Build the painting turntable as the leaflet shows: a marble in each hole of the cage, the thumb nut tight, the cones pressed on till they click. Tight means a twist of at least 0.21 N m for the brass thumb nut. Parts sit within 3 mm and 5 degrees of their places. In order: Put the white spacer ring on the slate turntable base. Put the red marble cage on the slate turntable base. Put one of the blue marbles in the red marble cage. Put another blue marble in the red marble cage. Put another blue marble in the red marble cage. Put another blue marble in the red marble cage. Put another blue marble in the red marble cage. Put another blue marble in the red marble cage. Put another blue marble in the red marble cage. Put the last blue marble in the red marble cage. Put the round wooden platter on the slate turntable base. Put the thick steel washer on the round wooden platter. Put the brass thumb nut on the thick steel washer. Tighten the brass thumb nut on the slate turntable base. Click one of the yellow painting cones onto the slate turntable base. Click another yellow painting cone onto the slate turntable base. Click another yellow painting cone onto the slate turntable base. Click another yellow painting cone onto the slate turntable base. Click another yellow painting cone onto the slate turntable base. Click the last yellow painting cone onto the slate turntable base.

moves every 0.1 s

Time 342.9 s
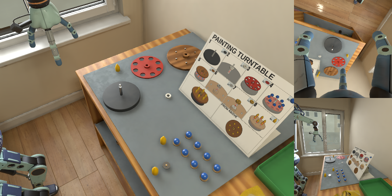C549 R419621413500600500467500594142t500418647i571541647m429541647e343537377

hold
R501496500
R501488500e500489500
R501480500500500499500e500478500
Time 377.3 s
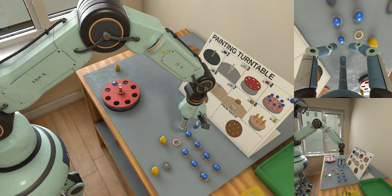C549 R534690378499600500402499519034t500475647i522512646m478513646e471570364

hold
hold
hold
R501509500500499499500
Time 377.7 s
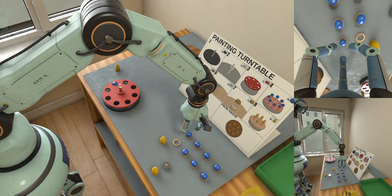C549 R535691378499600500402499519034t500475647i522512646m478513646e472570364

R501517499
R500521500
R499519500
R499516500
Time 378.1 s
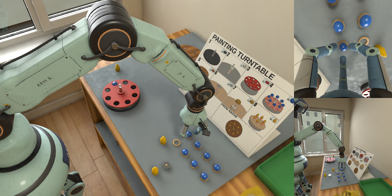C549 R535698378500600500402500519034t500475647i522512646m478513646e474575364

R499511500
R500506501
hold
R500500500
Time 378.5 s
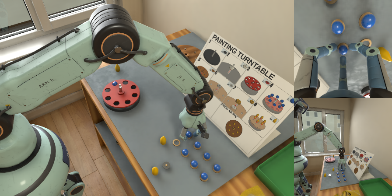C549 R535702378500600500402500519034t500475647i522512646m478513646e475577364

Rt500505500i496498500m503498500
hold
Rt500505500i496498500m503498500
Rt500505500i496498500m504498500
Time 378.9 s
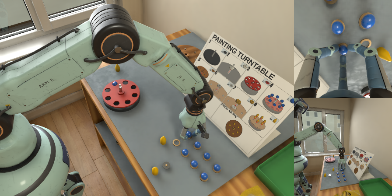C549 R535702378500600500402500519025t500480647i518510646m481511646e475577364

Rt500505500i496498500
Rt500505500i496497500m504498500
Rt500499500i501500500
Rt500503498i497498498m502499499
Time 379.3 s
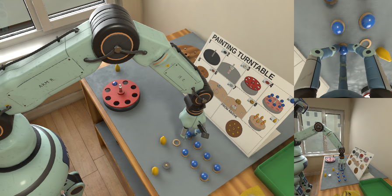C549 R535702378500600500402500519021t500483647i517510647m484510647e475577364

R500499500t500507496i491495495m507496496
R500493500t500510496i489493494m509495495
R500486500i490493495
R501481501t500508497
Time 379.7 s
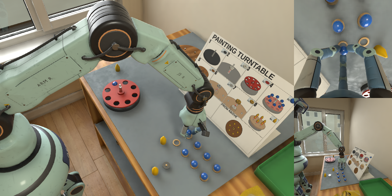C549 R535698378500600500402500519019t500484646i516510646m485509646e474575364

R501482501
R500489500
hold
R500500500
hold
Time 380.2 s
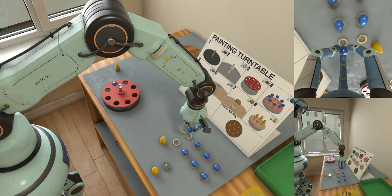C549 R535694378500600500402500519019t500484646i516509646m485509646e473572364

R498499501
R489493506
R477487512
R465488518
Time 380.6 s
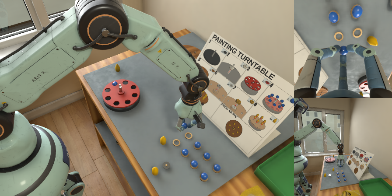C549 R530692381500600500402500519019t500484646i516509646m485509646e470568365

R457493522
R455496523
R455497524
R454497524
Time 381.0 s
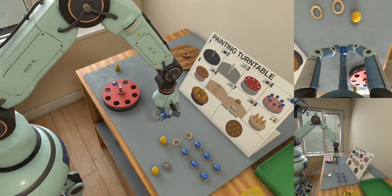C549 R508689392501600500402501519019t500484646i516509646m485509646e460558371

R455496522
R455497521
R453498522
R453499523t500509496i489494495m509493495
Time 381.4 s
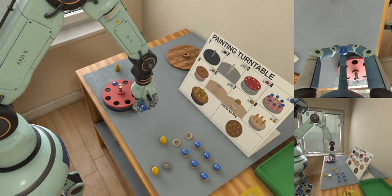C549 R488688402501600500402501519019t500484646i516509646m485509646e451552378

R455499523t500508496
R455498522t500508497i490495496m508494496
R455498522t500509496i490493495m510494495
R455499522t500508496i490494495m509495495
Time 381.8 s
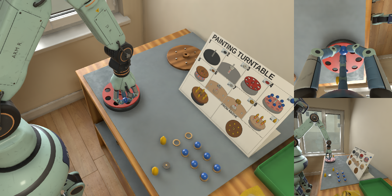C549 R469687412501600500402501519019t500484646i515509646m484509646e441548384

R455501523t500509496i489493495m511494495
R459506522t500508496i490494495m509494495
R466511519t500509496i489493494m510493494
R481515511t500510495i488492493m512493493
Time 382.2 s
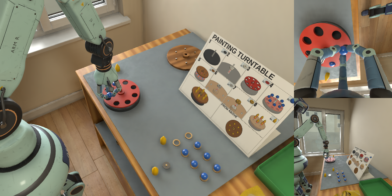C549 R453691422501600500402501519018t500484646i515509646m484509646e433548392

R495516504i487491493m513493493
R500514501t500509496i489493495m510494495
R500510500t500507497i491494496m508495496
R500506500
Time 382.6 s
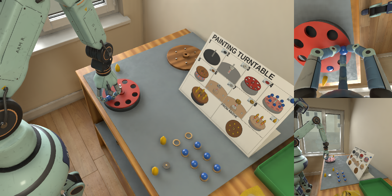C549 R452696422500600500402500519018t500484646i515509647m485509646e435552396

Ri491494495
hold
hold
hold
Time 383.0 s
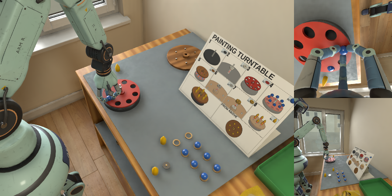C549 R452696422500600500402500519018t500484646i515509646m484509646e435552396

hold
R498500500
R497499500
R498499500500499500500t500502499i497498499m503498499
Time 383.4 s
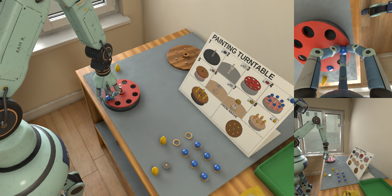C549 R452696422500600500402500518019t500484646i515509646m484509646e435552396

R499500500500498500500t500499500i501501500m499501500
R499500500t500497500i503502500m497502500
R500498500t500495500i504502500m496503500
R504488497t500493500i505503500m494503500
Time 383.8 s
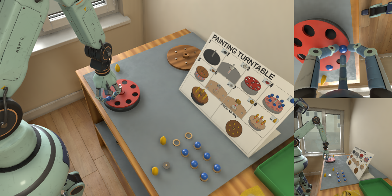C549 R452695422500600500401500517027t500480647i518511647m481511646e434552396

R511478492i504502500m497501501
R523481481500501500500i502501500
R535491472
R542496468499502501500
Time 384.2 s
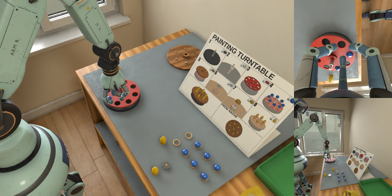C549 R463688413500600500402500518033t500475647i521513647m479512647e437547387

R543498467499503500500
R542499467m500501500
R543499466500502499500
R543499466500503500500
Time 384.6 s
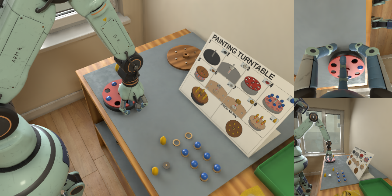C549 R481688398500600501402500522034t500475647i521513647m479513647e446548377

R542500467499503500500
R541500466499503499500
R540500466t500499500i501500500m499500500
R541500467500502499500
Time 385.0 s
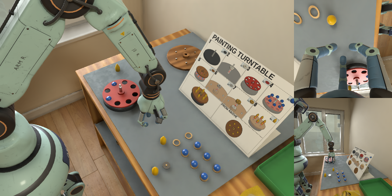C549 R499688382500600500403500525034t500475647i522513647m478513647e454551368

R542500467500503499500
R541501468499503500500
R540501469499502500500
R541502468499502499500
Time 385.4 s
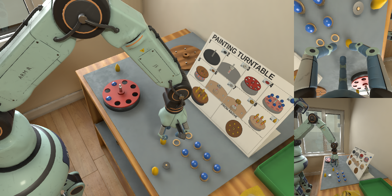C549 R517688368499600500404499529035t500474647i522513647m478513647e463557360

R538503469500502499500
R531507475
R522510483500501499500
R511508492
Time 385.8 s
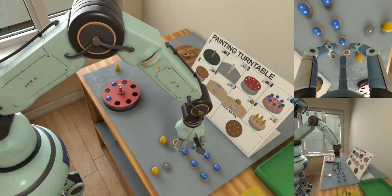C549 R529691358500600501405499531035t500474647i522513647m478513647e470564354

R503503498
R500500500
hold
R500501500
R500509500
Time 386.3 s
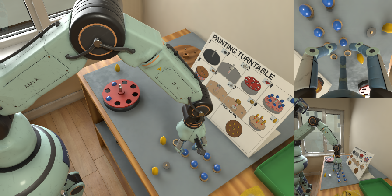C549 R529692358500600500405500531035t500474647i522513647m478513647e470565353

R500517501
R500519501
R500518500499500500500
R500515500
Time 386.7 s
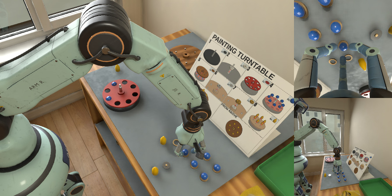C549 R529698358500600500405500531035t500474647i522513647m478513647e473570354

R500511501
R500505501
hold
hold
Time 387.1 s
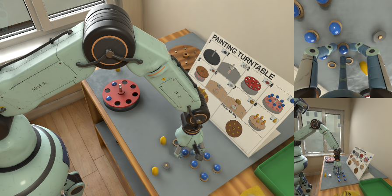C549 R529702358500600499405500531035t500474647i522513647m478513647e474572354

Rt500505500i495497500m505497500
hold
Rt500505500i495497500m505497500
Rt500505500i495497500m505497500
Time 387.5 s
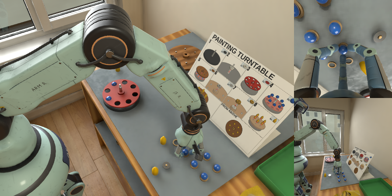C549 R529702358500600499405500531024t500480647i517510647m483510647e474572354

Rt500505500i495497500m505497500
Rt500503500i495497500m505497500
Rt500503499i496497498m504497498
Rt500507496i491494494m509495494
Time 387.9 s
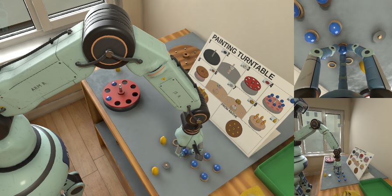C549 R529702358500600499405500531020t500482647i515509648m485508648e474572354

Rt500511494i486492491m514492491
Rt500512494i486492492m514492492
Rt500511495
hold
R500499500
R500493500
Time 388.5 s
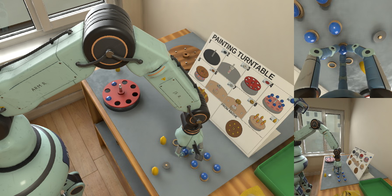C549 R529702358500600499405500531018t500482646i515508646m485508646e474572354

R500485500
R500481501
R499482501
R500489500
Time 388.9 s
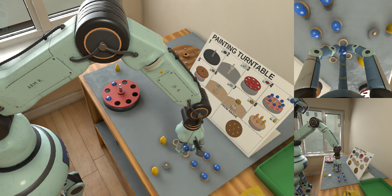C549 R529695359500600499405501531018t500482646i515508646m486508646e471567354

R500497500
hold
hold
R492492512
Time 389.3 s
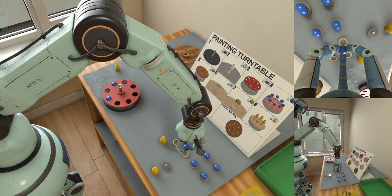C549 R528694359500600499405500531018t500482646i515508646m486508646e471566354

R484486525500499500500
R478486535500498500500
R474490541500498500500
R472492545500497501500
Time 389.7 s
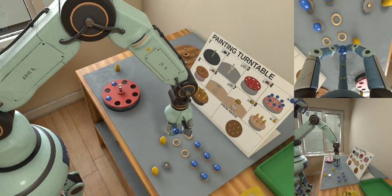C549 R519688375501600499404501529018t500483646i515508646m486508646e465560362

R471493545500497501500
R470493545501497500500
R470493545501497500500
R471493546501497501500
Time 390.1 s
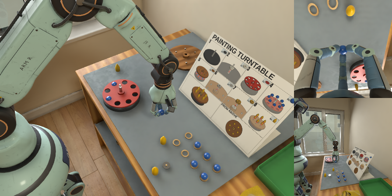C549 R508685393501600499403501525018t500483646i515508646m486508646e457555372

R473495545500497501500
R473496546500496501500
R472497545501496500500
R471497543501497500500
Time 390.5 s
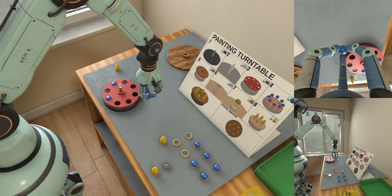C549 R494683416501600499402501519018t500483646i515508646m486508646e450554382

R470497541501497501500
R468499541500497501500
R466501540500497500500
R465503539501497500500
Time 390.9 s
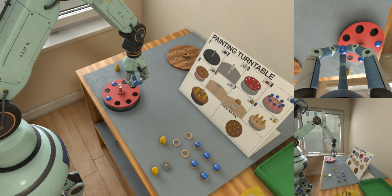C549 R480683434501600499401501514018t500483646i515508646m486508646e443554392

R464507538501497501500
R468516533
R475523526500498500500
R485522514
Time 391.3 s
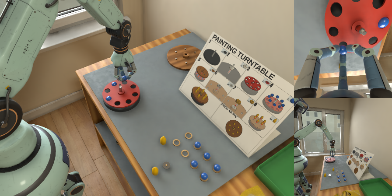C549 R468691447500600499401500511018t500483646i515508646m486508646e438559402

R495517504
R499513500
R501510500
R500506500501500500500
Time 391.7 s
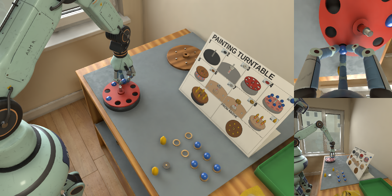C549 R467696448500600499401500511018t500483646i515508646m486508646e439563405

hold
hold
hold
hold
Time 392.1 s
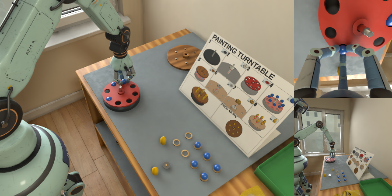C549 R467696448500600500401500511018t500483646i515508646m486508646e439563405

R501500500500499500500t500507497i492495496m508495496
R501500500500498500500t500501499i499499499m501499499
R500499500t500498500i501501500m498501500
R501497500t500496500i503502500m497502500
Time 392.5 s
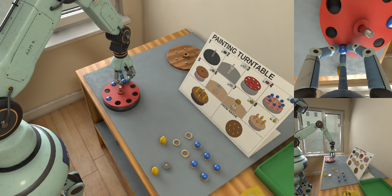C549 R467696447500600500400500509022t500481646i516509647m484509647e439563405

R504485498t500494500i505503500m494503500
R510474495i505503500m495503500
R523473488500501500500
R536479480500502500500
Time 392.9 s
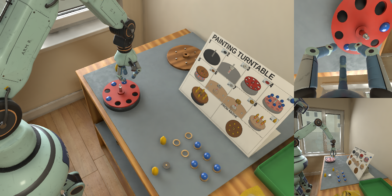C549 R475686444500600500401500510033t500475646i521512647m479512647e439558399

R543487475500502500500
R544493472499502500500
R543497467499503500500
R540499463500503500500
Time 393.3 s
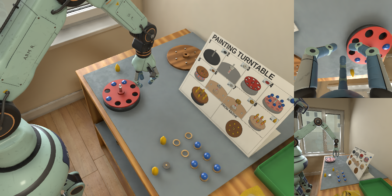C549 R493683430500600500401500514034t500475646i521512647m479512647e447558391

R537500461500503500500
R536500460499503500500
R536501459499503499500
R536503459500503499500m499501500
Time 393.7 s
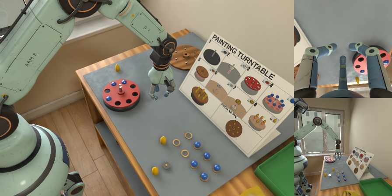C549 R509683412500600500402500518034t500475646i521512647m479512647e455559382

R533504460500503500500
R531504461
R531505458499502499500
R530505457499503499500
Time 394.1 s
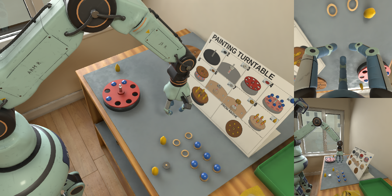C549 R521685396499600500402499521034t500475646i521512647m478513647e463562373

R531504456500503499500
R532505458500503500500
R532506458500503500500
R531507460
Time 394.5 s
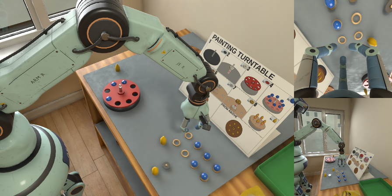C549 R536688374499600501403499526034t500475646i521512647m478513647e470568363

R524509468499501499500
R517511478499501499500
R509507488
hold
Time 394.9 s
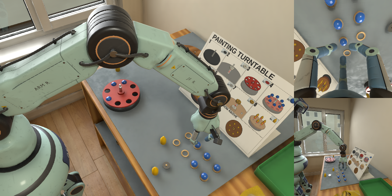C549 R542691366500600500404500527034t500475646i521512647m478513647e475574357

R500500500
hold
hold
hold
R499509500
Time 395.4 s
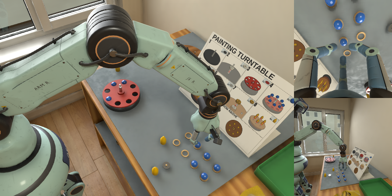C549 R542691366500600500404500527034t500475646i521512647m478513647e475574357

R499518500500501500500
R499522500
R500519501
R499516501
